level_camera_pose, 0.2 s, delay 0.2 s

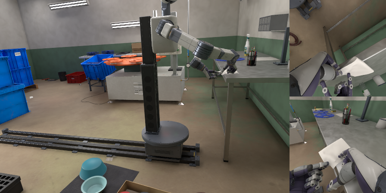R 626 332 1516, -33 83 46, 84 3 55, 68, tips 15 -12 123, 15 98 125, 6 44 74, -10 40 67, -21 39 60. L 598 347 1554, 98 0 -19, 0 -100 3, 0, tips 15 -39 126, 16 -52 126, 6 -44 65, -9 -41 58, -21 -40 53. Base. Camera 1146, -2 30 95, 100 7 0
R657583629467583546584503555068t500500500i500500500m500500500r500500500l500500500 L650587638598500481500400503000t500500500i500500500m500500500r500500500l500500500 B500500500

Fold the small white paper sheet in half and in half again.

R656584629466583545584505555065t499501500i498494501m500501501r500500499 L650583638t502483494i503515495m500499497r499498498l500498498
